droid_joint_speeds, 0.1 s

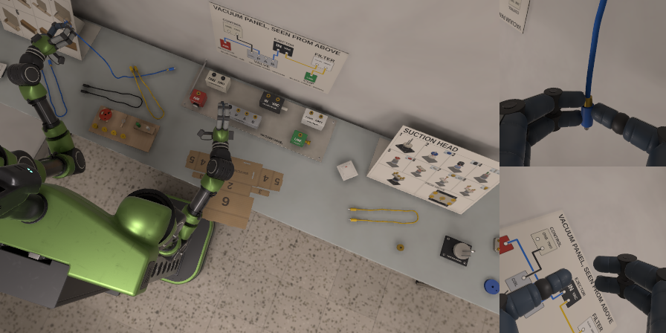R joints 20 -17 135 52 -52 -35, 535 -248 325, 84 16 51, -46 -29 84, 21, tips 0 -20 129, 12 19 130, -12 19 130. L joints 30 14 125 30 -62 -91, 636 338 383, 82 -56 8, 55 76 -35, 6, tips 0 17 127, 12 -6 129, -12 -6 131. Torso joints 639. Base. Camera 91 -475 1438, 22 6 -97, 29 -96 0

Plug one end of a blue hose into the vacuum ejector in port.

[0.00, 0.00, 0.00, 0.00, 0.00, 0.00, 0.83, 0.000, 0.000, 0.000, 0.000, 0.000, 0.000, 0.000, 0.000, 0.000, 0.08, 0.04, 0.21, 0.29, 0.27, 0.75, 1.00, 0.000, 0.000, 0.000, 0.000, 0.000, 0.000, 0.000, 0.000, 0.000, 0.000, 0.000, 0.000, 0.00]
